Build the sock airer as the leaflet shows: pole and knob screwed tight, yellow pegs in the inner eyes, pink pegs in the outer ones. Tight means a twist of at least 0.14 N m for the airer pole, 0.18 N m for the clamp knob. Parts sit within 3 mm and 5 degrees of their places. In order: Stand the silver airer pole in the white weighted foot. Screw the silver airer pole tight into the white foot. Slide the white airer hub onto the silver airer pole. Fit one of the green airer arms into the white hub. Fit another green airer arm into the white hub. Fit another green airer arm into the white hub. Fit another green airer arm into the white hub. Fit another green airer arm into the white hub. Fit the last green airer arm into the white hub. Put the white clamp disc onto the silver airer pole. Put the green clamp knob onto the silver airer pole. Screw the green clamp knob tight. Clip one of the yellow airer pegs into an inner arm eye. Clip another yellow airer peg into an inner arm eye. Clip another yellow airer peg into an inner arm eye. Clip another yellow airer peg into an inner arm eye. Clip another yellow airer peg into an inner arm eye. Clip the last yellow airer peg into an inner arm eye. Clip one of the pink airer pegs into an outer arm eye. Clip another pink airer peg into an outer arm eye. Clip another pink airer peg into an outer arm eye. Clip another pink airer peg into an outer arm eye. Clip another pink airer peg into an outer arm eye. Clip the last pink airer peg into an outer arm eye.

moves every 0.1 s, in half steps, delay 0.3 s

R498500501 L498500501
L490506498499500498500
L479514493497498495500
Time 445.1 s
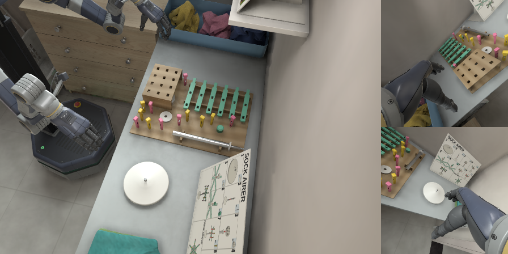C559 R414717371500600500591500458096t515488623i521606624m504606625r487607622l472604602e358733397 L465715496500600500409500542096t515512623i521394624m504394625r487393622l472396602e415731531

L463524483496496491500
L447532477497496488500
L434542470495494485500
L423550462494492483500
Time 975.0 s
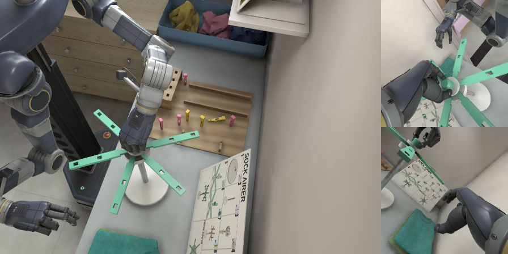C559 R414710298556581483582443500070t515504625i524589626m506589625r490540566l479539560e378734357 L462690349500600499554501584016t516476624i515434626m507455569r490459562l479459556e475682433

Lt495486498i506512497
Lt496485498i505513497
Lt497485499i503514497
Lt499485499
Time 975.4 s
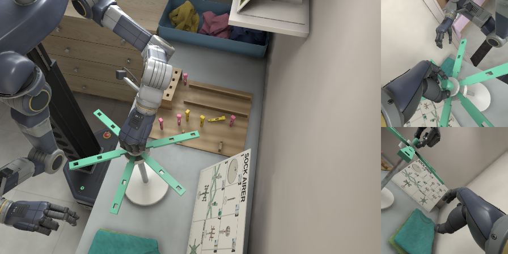C559 R414710298556581483582443500070t515504625i524589626m506589625r490540566l479539560e378734357 L462690349500600499554501584014t509474625i521435626m507455570r490459562l479459556e475682433

Lt496497500i503503500
Lt495500500i503500500
Lt495502500i503498500
Lt500505500i500496500
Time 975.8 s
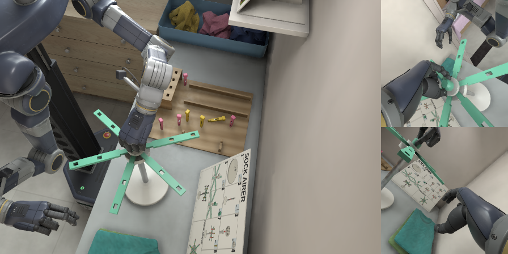C559 R414710298556581483582443500070t515504625i524589626m506589625r490540566l479539560e378734357 L462690349500600499554501584006t501469625i530440626m507455570r491459562l479459556e475681433

Lt508508500i493492500
Lt516509500i485491500
Lt517507500i483494500
Lt512501499i489500499
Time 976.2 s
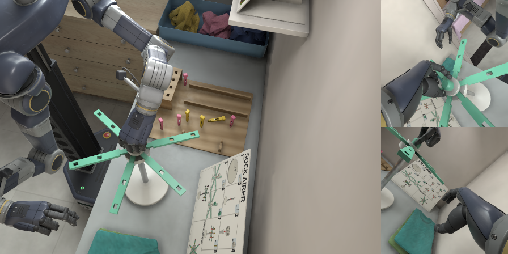C559 R414711298556581483582443500070t515504625i524589626m506589625r490540566l479539560e378734357 L462690349500600499554500584011t498472625i532437626m507455570r490459562l479459556e475681433

Lt506494499i496507499
Lt502488498i501512498
Lt501488498i502512498
Lt498489498
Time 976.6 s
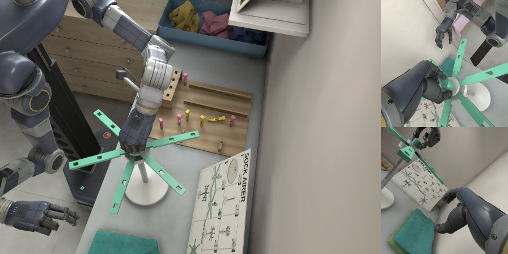C559 R414711298556581483582443500070t515504625i524589626m506589625r490540566l479539560e378734357 L462690349500600499554500584021t516478625i515430626m507455569r490459562l479459556e475682433

Lt496489498i502511498
Lt495489498i504511497
Lt495488498i505512497
Lt495486498i506512497
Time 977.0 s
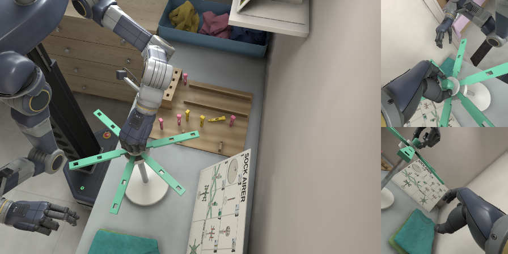C559 R414711298556581483582443500070t515504625i524589626m506589625r490540566l479539560e378734357 L462690349500600499554501584016t516476625i516434626m507455569r490459562l479459556e475682433

Lt496485498i505513497
Lt497485498i504514497
Lt498485499i501514497
hold
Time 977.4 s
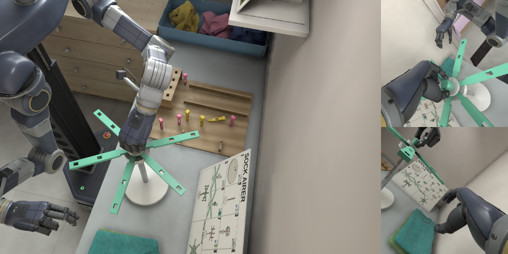C559 R414711298556581483582443500070t515504625i524589626m506589625r490540566l479539560e378734357 L462690349500600499554501584013t507474625i523436626m507455570r490459562l479459556e475682433

Lt496499500i503501500
Lt495502500i504498500
Lt497504500i502496500
Lt504507500i496493500
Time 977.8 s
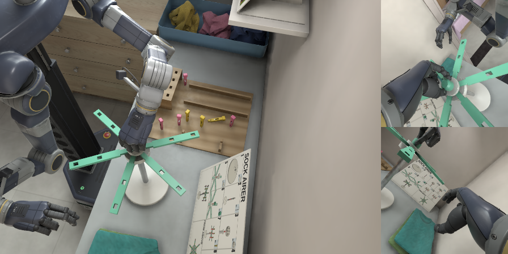C559 R414710298556581483582443500070t515504625i524589626m506589625r490540566l479539560e378734357 L462690349500600499554501584006t500468625i530440626m507455570r490459562l479459556e475681433

Lt513509500i487491500
Lt518508500i483493500
Lt515504499i487498499
Lt508497499i493504499
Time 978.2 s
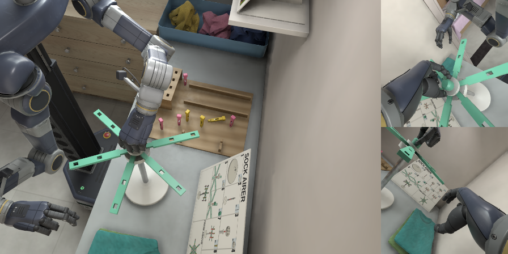C559 R414711298556581483582443500070t515504625i524589626m506589625r490540566l479539560e378734357 L462690349500600499554500584014t500473625i530435626m507455570r490459562l479459556e475682433

Lt503490498i499510498
Lt501487498i501513498
Lt498489498
Lt497489498i502511498
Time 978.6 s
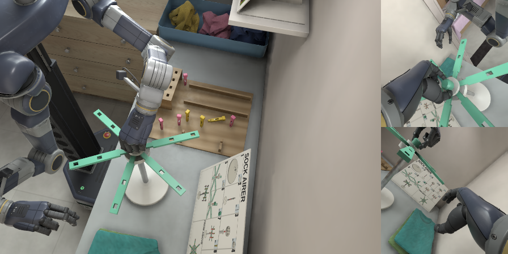C559 R414711298556581483582443500070t515504625i524589626m506589625r490540566l479539560e378734357 L462690349500600499554500584019t516477624i515432625m507455569r490459562l479459556e475682433

Lt496489498i504511498
Lt495488498i505511497
Lt495487498i506512497
Lt495486498i506513497
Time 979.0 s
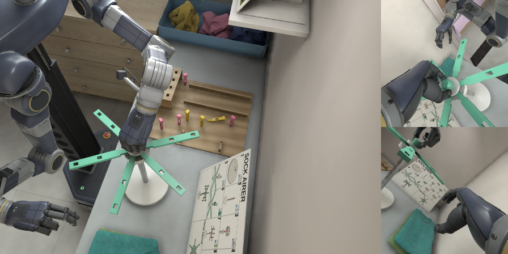C559 R414710298556581483582443500070t515504625i524589626m506589625r490540566l479539560e378734357 L462690349500600499554501584016t515476624i515434626m507455569r490459562l479459556e475681433

Lt496485498i504513497
Lt498485499i502514497
Lt500486499
Lt496497500i504502500
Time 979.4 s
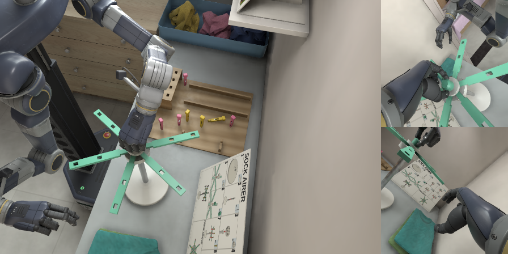C559 R414711298556581483582443500070t515504625i524589626m506589625r490540566l479539560e378734357 L462690349500600499554501584012t506473624i525437626m507455570r490459562l479459556e475682433

Lt495501500i504499500
Lt496502500i504498500
Lt501505500i499495500
L499504502t510508500i491492500
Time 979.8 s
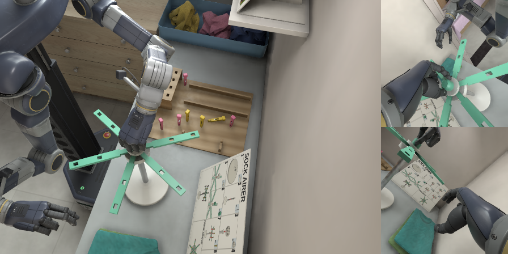C559 R414710298556581483582443500070t515504625i524589626m506589625r490540566l479539560e378734357 L462690349500600499554501584007t499469625i531440626m507455570r490459562l479459556e475681433

Lt517509500i484492500
Lt517507500i484495500
Lt510500499i490501499
Lt504493499i497508499
